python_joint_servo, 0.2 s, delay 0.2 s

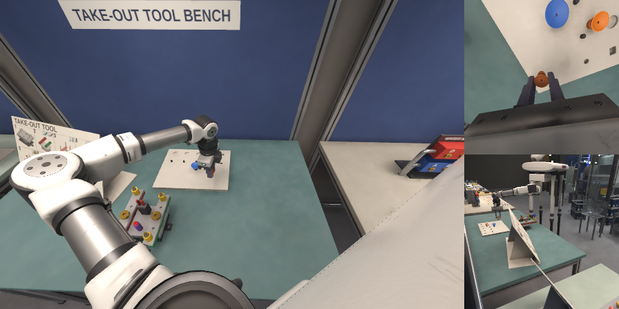R joints -29 100 99 107 83 78 57, 687 -192 77, 1 0 -100, 73 -69 1, 25. Torso joints 683. Base. Camera 241 -40 628, 62 -35 -70, -49 -87 0
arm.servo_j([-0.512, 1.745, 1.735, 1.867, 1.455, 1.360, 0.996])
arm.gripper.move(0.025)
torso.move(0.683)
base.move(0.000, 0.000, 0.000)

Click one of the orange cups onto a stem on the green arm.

arm.servo_j([-0.781, 1.819, 1.644, 2.102, 1.392, 1.383, 1.029])
arm.gripper.move(0.000)
